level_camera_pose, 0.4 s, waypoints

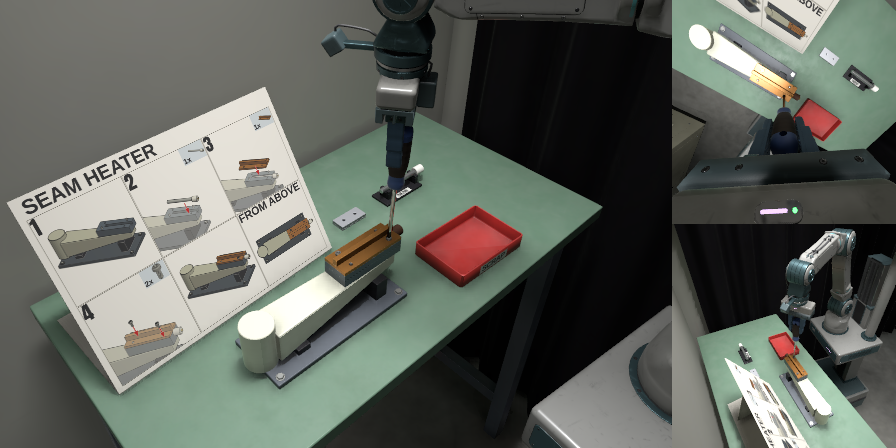R 78 457 681, 0 100 1, 20 -1 98, 31. Camera 730, -1 66 76, 100 1 0
R520614420500600501520499598031

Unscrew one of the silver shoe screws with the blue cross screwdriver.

R520615420500600500429500570022
